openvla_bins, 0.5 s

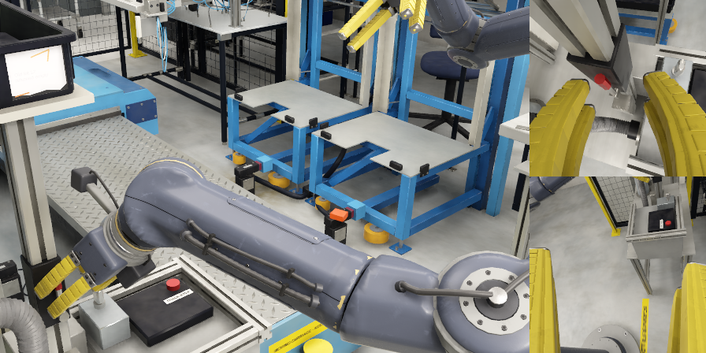R 192 -245 1092, -49 73 -48, -64 8 77, 110. L -254 146 832, -63 50 59, 52 -30 80, 51. Camera 1478, 1 -89 -45

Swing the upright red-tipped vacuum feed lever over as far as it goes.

128 128 128 128 128 128 255 144 125 146 128 128 128 115
